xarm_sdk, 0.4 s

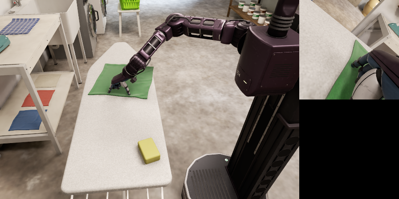R 620 -206 891, 2 -1 -100, 98 -21 2, 63, tips 12 -12 103, 13 91 103, 5 36 63, -8 33 56, -18 32 50. Camera 544 667 1564, -7 -77 -64, -100 9 0
arm.set_servo_cartesian([620.4, -205.9, 891.1, 178.7, 0.2, 77.9])
arm.set_gripper_position(659)
arm.move_thumb(12.5, -11.6, 102.6)
arm.move_index(13.4, 90.6, 103.2)
arm.move_middle(4.8, 36.4, 62.8)
arm.move_ring(-8.5, 33.2, 56.1)
arm.move_little(-18.1, 32.3, 50.2)

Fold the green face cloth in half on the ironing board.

arm.set_servo_cartesian([631.6, -138.6, 888.2, 178.5, 0.1, 78.7])
arm.set_gripper_position(613)
arm.move_thumb(19.5, -7.6, 103.6)
arm.move_index(13.3, 92.0, 102.1)
arm.move_middle(4.7, 36.4, 62.7)
arm.move_ring(-8.5, 33.3, 56.0)
arm.move_little(-18.2, 32.6, 50.3)
